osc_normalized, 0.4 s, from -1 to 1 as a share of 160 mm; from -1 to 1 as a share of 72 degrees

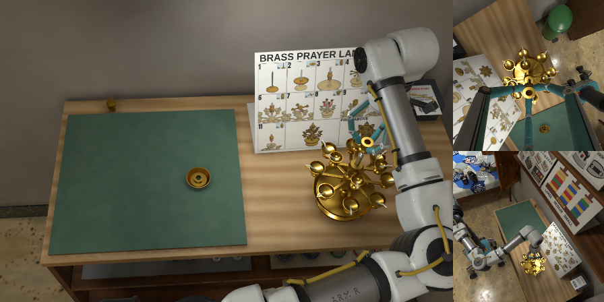R 481 -618 276, 0 0 -100, -55 84 0, 20, tips 0 -16 198, 14 9 199, -15 9 199. Base. Camera -124 -221 1183, 55 -6 -83, -7 -100 3

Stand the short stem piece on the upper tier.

[-0.003, 0.004, -0.092, 0.000, 0.000, 0.000, 0.93, 0.000, 0.000, 0.000, 0.000, 0.000, 0.000, 0.000, 0.000, 0.000, 0.000, 0.000, 0.000]
